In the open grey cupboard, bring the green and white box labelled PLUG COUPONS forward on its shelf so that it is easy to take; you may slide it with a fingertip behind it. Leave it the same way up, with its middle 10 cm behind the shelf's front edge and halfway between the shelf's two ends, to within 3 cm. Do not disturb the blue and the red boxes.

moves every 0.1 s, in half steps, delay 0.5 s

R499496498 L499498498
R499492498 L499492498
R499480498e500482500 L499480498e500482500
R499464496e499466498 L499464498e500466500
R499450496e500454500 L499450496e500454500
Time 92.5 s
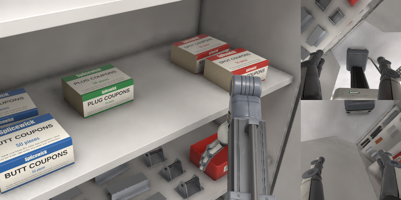C532 R644668451500600499401500512126t500425646i512574647m488574647e641615427 L555661431500600501599500488126t500575645i512426647m488426647e553611408

R499444498e500448500 L499444496e500448500
R499442498e500446500 L499444498e500448500
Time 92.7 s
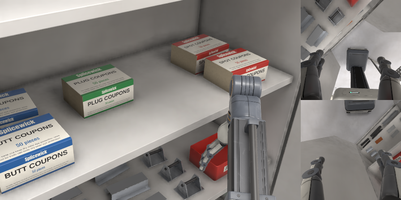C532 R644668451500600499401500512126t500425646i512574647m488574647e641615427 L555661431500600501599500488126t500575645i512426647m488426647e553611408

R499456498e500460500 L501456498e502458501
R499460498e500462500 L501460498e500462500
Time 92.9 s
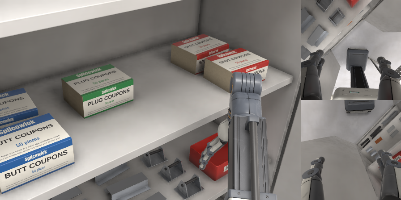C532 R644665451500600499401500512126t500425646i512574647m488574647e641613427 L555658431500600501599500488126t500575645i512426647m488426647e553609408

R499462498e500464500 L499462498e500464500
R499474498e499474498 L499472498e500472500
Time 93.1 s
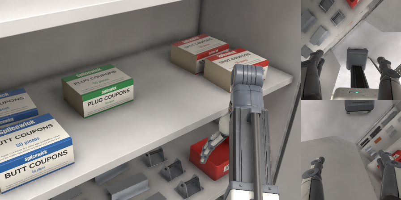C532 R644660450500600499401500512126t500425646i512574647m488574647e641608427 L555653431500600501599500488126t500575645i512426647m488426647e553604408

hold
hold
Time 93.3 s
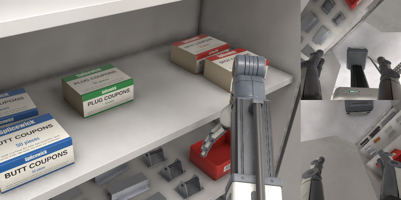C532 R644654450500600499401500512126t500425646i512574647m488574647e641602427 L555647431500600501599500488126t500575645i512426647m488426647e553599408

hold
hold
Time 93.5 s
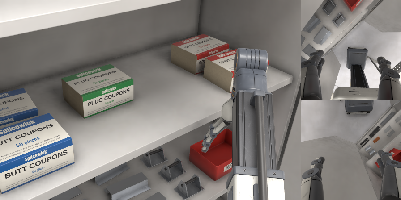C532 R644650451500600499401500512126t500425646i512574647m488574647e641598427 L555643431500600501599500488126t500575645i512426647m488426647e554594408

hold
L495488495504490501500t500493500i500507500m500507500
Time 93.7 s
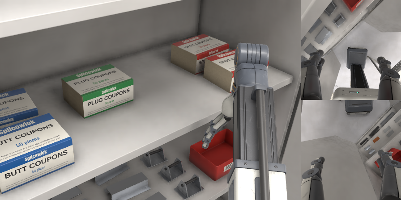C532 R644648451500600499401500512126t500425646i512574647m488574647e641595427 L555641431500600501599500488126t500575645i512426647m488426647e553591408

L490480494509480502500t500491501i500505501m500505501
L482470494514470505500t500492503i500506502m500506502
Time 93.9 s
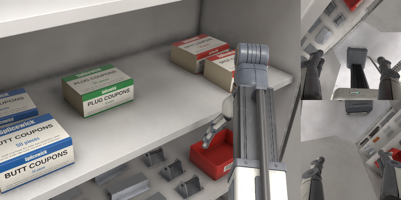C532 R644648451500600499401500512126t500425646i512574647m488574647e641595427 L555641431500600501599500488126t500575645i512426647m488426647e554591408

L476462496516462506500t500500499i500502499m500502499
L469458500522454507500t500499499i500503499m500503499
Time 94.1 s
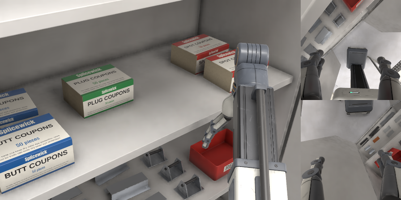C532 R644648451500600499401500512126t500425646i512574647m488574647e641595427 L555641431500600501599500488126t500575645i512426647m488426647e554591408

L460454504526452506500t500500498
L449450509529454507500t500497499i500503499m500503499
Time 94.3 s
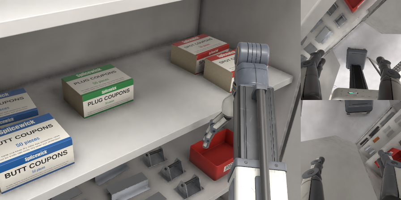C532 R644648451500600499401500512126t500425646i512574647m488574647e641595427 L555640431499600503600501493124t500571646i512430647m488430647e553591408

L438448516533456508500t500497501i500502501m500502501
L424446526536458511500t500485503i500512502m500512502
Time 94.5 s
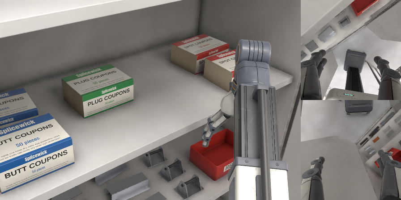C532 R644648451500600499401500512126t500425646i512574647m488574647e641595427 L553637430497600508600503505118t500567647i512432648m488432648e553589405

L412446535537464515500t500499500i500501500m500501500
L405446539534472518500t500495501i500505501m500505501
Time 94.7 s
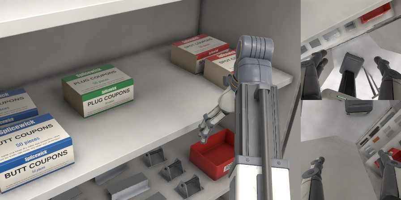C532 R644648451500600499401500512126t500425646i512574647m488574647e641595427 L549632431492598515597504523115t500567646i512434647m488434647e552586401

L401450540530478521500t500506498i500496499m500496499
L398456543527482524500
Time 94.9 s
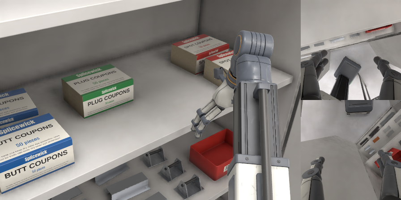C532 R644648451500600499401500512126t500425646i512574647m488574647e641595427 L543627433486596524592503540112t500565646i512436647m488436647e550583398

L396460544525486524500
L393466540521490526500
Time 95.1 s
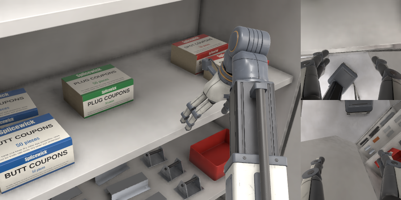C532 R644648451500600499401500512126t500425646i512574647m488574647e641595427 L534621436478591534584501554100t500558648i512441648m488441648e547580395

L390470539517490525500
L388474539516490523500
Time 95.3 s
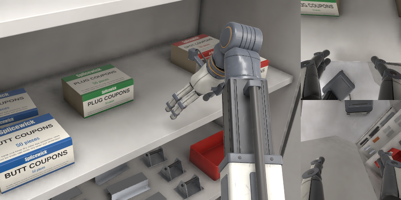C532 R644648451500600499401500512126t500425646i512574647m488574647e641595427 L523616441468585542579499562101t500559647i512441648m488441648e544578395

L386478540513490519500
L386486540512488515500
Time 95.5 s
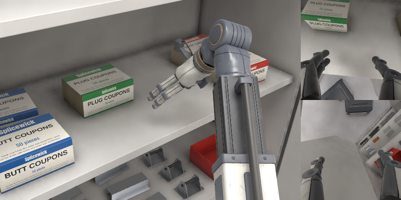C532 R644648451500600499401500512126t500425646i512574647m488574647e641595427 L511611446458577547574500567107t500563646i512439647m488439647e539578396

L386490540513486509500
L386498540510484499500
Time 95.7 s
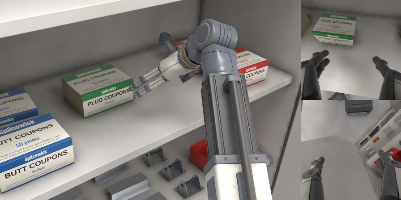C532 R644648451500600499401500512126t500425646i512574647m488574647e641595427 L500608450449570551572501570108t500563646i512438647m488438647e534578398

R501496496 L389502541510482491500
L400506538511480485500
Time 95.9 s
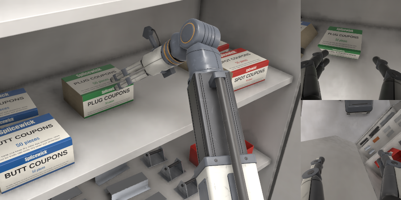C532 R644648451500600499401500512126t500425646i512574647m488574647e641595427 L487605455442563552569503573108t500563646i512438647m488438647e528579402

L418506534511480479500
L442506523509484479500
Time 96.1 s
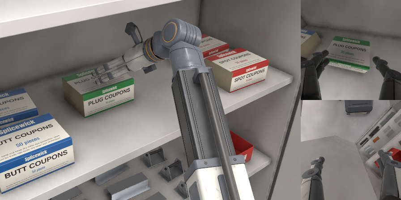C532 R644648451500600499401500512126t500425646i512574647m488574647e641595427 L475603459437558552565503576108t500563646i512438647m488438647e520580406

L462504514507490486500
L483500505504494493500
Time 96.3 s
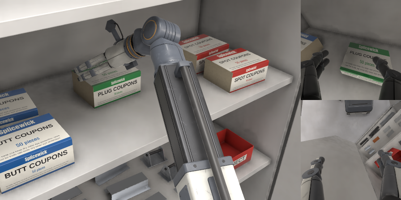C532 R644648451500600499401500512126t500425646i512574647m488574647e641595427 L462603463435558549560499580108t500563646i512438647m488438647e511580411

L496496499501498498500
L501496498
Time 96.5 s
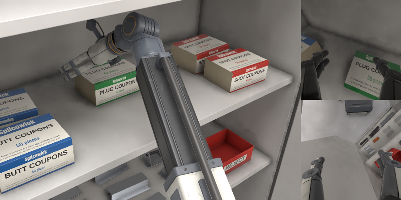C532 R644648450500600499401500512126t500425646i512574647m488574647e641595427 L452604468435560547553492584108t500563646i512438647m488438647e502580417

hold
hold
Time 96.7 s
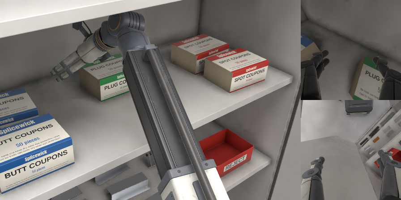C532 R644648450500600499401500512126t500425646i512574647m488574647e641595427 L446605470437563545548485587108t500563646i512438647m488438647e495578422

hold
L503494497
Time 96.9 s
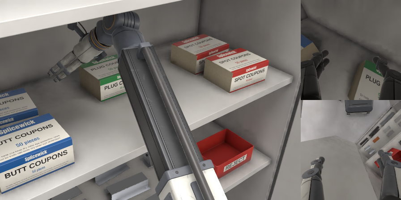C532 R644648450500600499401500512126t500425646i512574647m488574647e641595427 L445606471438564545546483587108t500563646i512438647m488438647e492578423

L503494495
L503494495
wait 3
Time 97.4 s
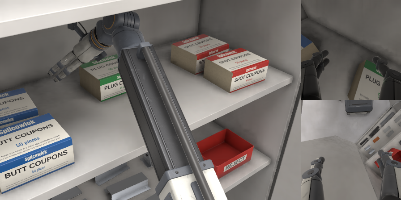C532 R644648450500600499401500512126t500425646i512574647m488574647e641595427 L445605471438564545546483587108t500563646i512438647m488438647e492578423

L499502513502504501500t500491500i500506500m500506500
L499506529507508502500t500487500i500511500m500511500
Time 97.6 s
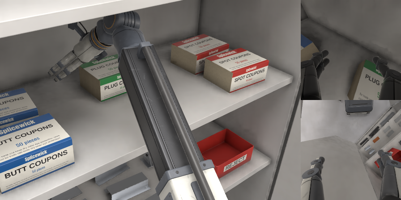C532 R644648450500600499401500512126t500425646i512574647m488574647e641595427 L445605471438564545546483587108t500563646i512438647m488438647e492577423

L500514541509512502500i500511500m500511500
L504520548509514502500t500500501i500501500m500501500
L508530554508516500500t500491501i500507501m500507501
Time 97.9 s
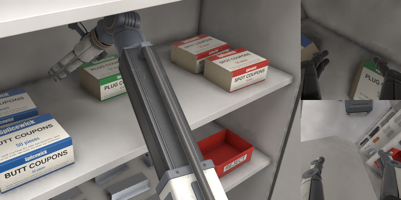C532 R644648450500600499401500512126t500425646i512574647m488574647e641595427 L445605471438564545546483587108t500563646i512438647m488438647e492577423

L512534555506516498500t500502500i500503500m500503500
L514536544503516497500t500500499
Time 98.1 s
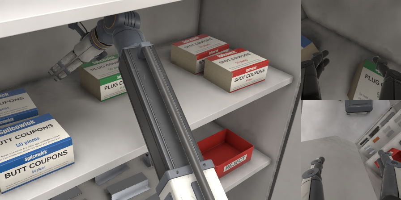C532 R644648450500600499401500512126t500425646i512574647m488574647e641595427 L445605472438564546547483587105t500561646i512439647m488439647e492578424

L513532534501514496500t500500499i500501499m500501499
L510528522499510496500t500484499i500511499m500511499
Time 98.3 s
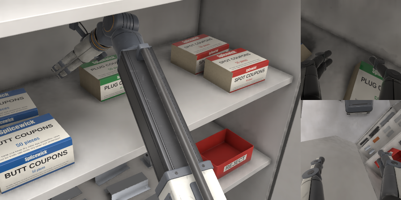C532 R644648450500600499401500512126t500425646i512574647m488574647e641595427 L445607477440562550551481584088t500552646i512447647m488447647e491580425

L510520516499508496500t500497500i500502500m500502500
L511514510499506496500t500503500i500497500m500497500
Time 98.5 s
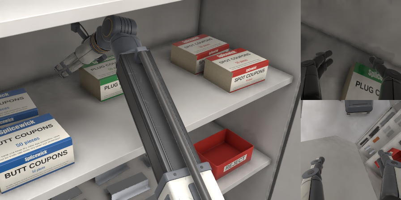C532 R644648450500600499401500512126t500425646i512574647m488574647e641595427 L446610483442560555555479581087t500552647i512448647m488448647e490584428

L511510501499504498500
L514506492499502498500t500505500
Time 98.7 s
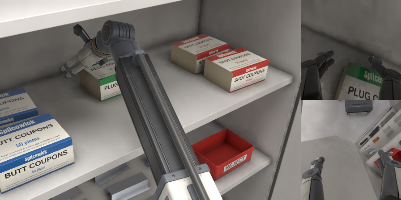C532 R644648451500600499401500512126t500425646i512574647m488574647e641595427 L447615489446560559560477577083t500552646i512451647m488451647e489587431

L522502482t500504500
L535502474t500502499
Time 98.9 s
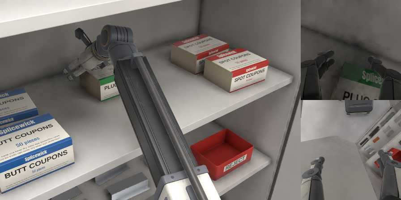C532 R644648450500600499401500512126t500425646i512574647m488574647e641595427 L448618492450561561562477575076t500547646i512454647m488454647e488590433

R503498497 L541500467t500501499
L547500459t500500499
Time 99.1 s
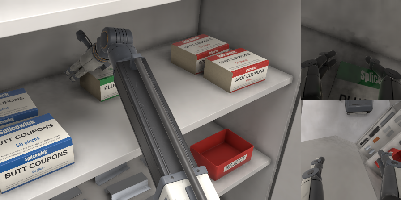C532 R644648450500600499401500512126t500425646i512574647m488574647e641595427 L449620493452562562564476573074t500546646i512455647m488455647e488591434

L552498453t500499500
R501496498 L557498448t500498500
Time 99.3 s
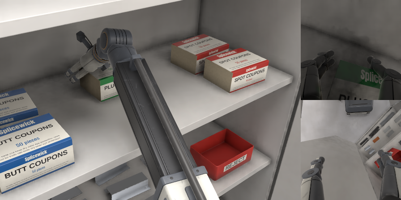C532 R644648450500600499401500512126t500425646i512574647m488574647e641595427 L450621493453562562563475573081t500550646i512452647m488452647e488591434

L556498444
L555498442499504502500t500497500
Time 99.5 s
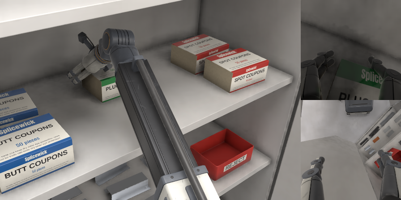C532 R643648451500600499401500512126t500425646i512574647m488574647e641595427 L452621491453563562563475574083t500552646i512451647m488451647e490591432

L557498442
L556498444t500497500
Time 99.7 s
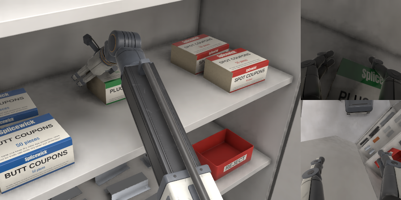C532 R644648451500600499401500512126t500425646i512574647m488574647e641595427 L456621488453563562563475574084t500553645i512451647m488451647e494591429

L554498445
L549498450501504502500t500497500
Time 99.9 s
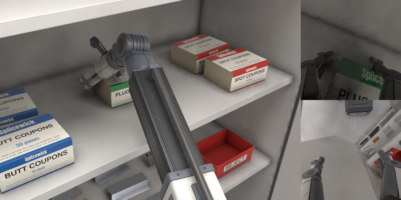C532 R644648451500600499401500512126t500425646i512574647m488574647e641595427 L462621483453563562563475574084t500552645i512451647m488451647e499592424

L542498456
L535498466
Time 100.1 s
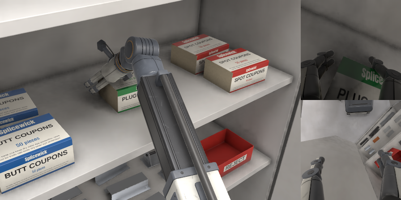C532 R644648451500600499401500512126t500425646i512574647m488574647e641595427 L467621478453563562563475573084t500552645i512451647m488451647e504592418

L524498475
L514498484t500498501
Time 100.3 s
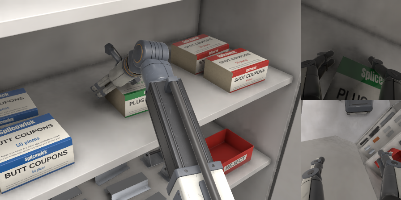C532 R644648451500600499401500512126t500425646i512574647m488574647e641595427 L473621472453563562563475573083t500551645i512451647m488451647e508592413

hold
hold
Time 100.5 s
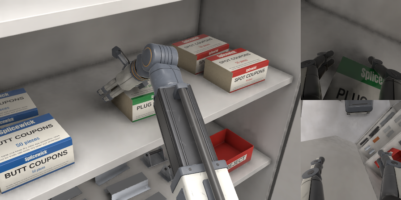C532 R644648451500600499401500512126t500425646i512574647m488574647e641595427 L477621468453563562564475573082t500551645i512451647m488451647e512593408

L502482493501504510500t500498500
L500464492501504518500
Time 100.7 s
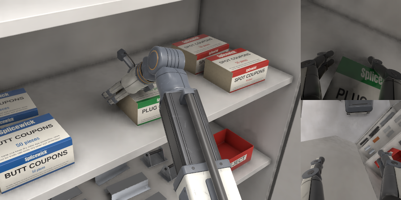C532 R644648451500600499401500512126t500425646i512574647m488574647e641595427 L481621465454563562564475573081t500550645i512451647m488451647e515593405

L505444480500504525500
L518436466497506528500t500501500
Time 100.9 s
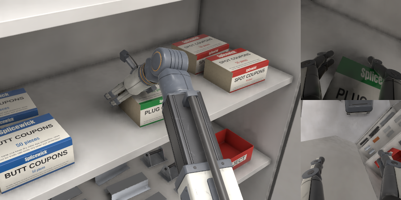C532 R644648451500600499401500512126t500425646i512574647m488574647e641595427 L482621464454563562564475573081t500550645i512451647m488451647e516593404

L540446446492506527500
L559462427487506522500t500506500i500496500m500496500
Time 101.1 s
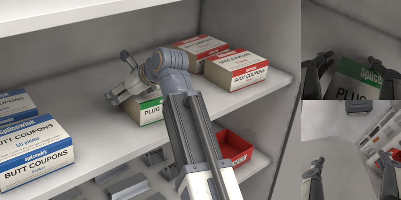C532 R644648451500600499401500512126t500425646i512574647m488574647e641595427 L482621464454563562564475573082t500550646i512451647m488451647e516593404

L567478416483504515500t500514500i500487500m500487500
L569490414482504511500t500520499i500483500m500483500
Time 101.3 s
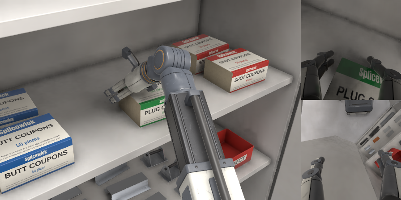C532 R644648451500600499401500512126t500425646i512574647m488574647e641595427 L482618463451560563566479572080t500549646i512451647m488451647e517592403

L569496414480508509500t500518500i500484501m500484501
L569500414478510510500i500489500m500489500
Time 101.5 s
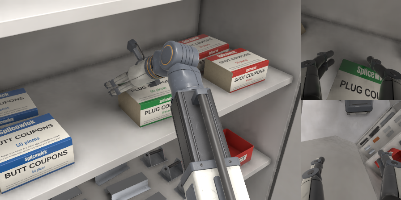C532 R644648451500600499401500512126t500425646i512574647m488574647e641595427 L484611460446556563570487571080t500548646i512451647m488451647e521589400

L567506416476514510500i500492499m500492499
L562510420474518511500t500504499i500495499
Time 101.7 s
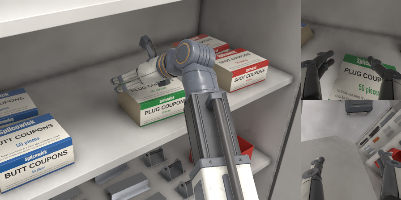C532 R644648451500600499401500512126t500425646i512574647m488574647e641595427 L490607453443554562572496569083t500550646i512451647m488450647e528587394

L552512429472518511500t500502500
L541512442473516509500t500502500
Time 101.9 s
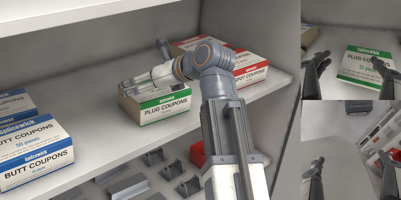C532 R644648451500600499401500512126t500425646i512574647m488574647e641595427 L497606444442556560573503568105t500562646i512440647m488440647e535586387

L529512459479512506500m500499500
L518508473485508504500
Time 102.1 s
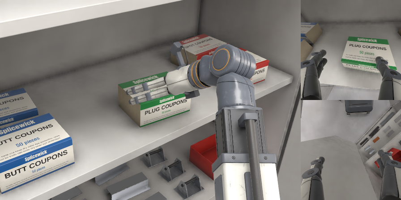C532 R644648451500600499401500512126t500425646i512574647m488574647e641595427 L505606434442558557575511565124t500572646i512431647m488431647e541586380

L509502485
hold
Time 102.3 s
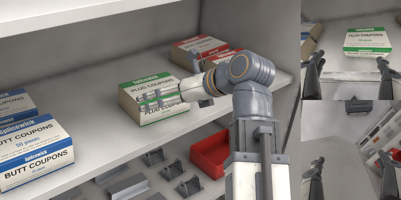C532 R644648451500600499401500512126t500425646i512574647m488574647e641595427 L512607426443561556579521558126t500573646i512427647m488427647e545586373

L499498498498500501500
hold
